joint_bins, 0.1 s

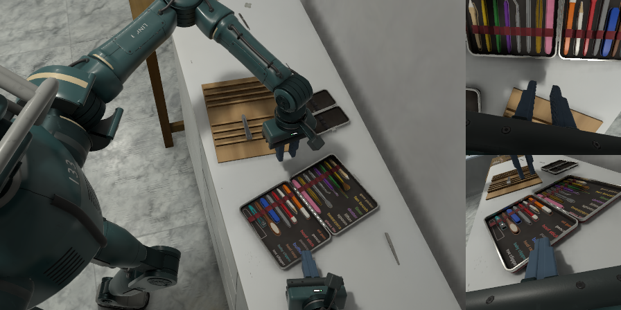R joints 63 7 -71 47 -52 64 -88, 536 100 816, -19 90 -40, 98 21 1, 0. L joints 109 62 -120 100 98 -72 -25, 465 336 848, 4 -5 -100, -86 -52 -1, 22. Torso joints 311. Base. Camera 422 -244 1747, -8 52 -85, 99 16 1

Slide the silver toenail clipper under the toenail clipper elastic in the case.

128 128 128 128 128 128 128 1 131 142 127 137 123 121 119 51 128 128 128 128
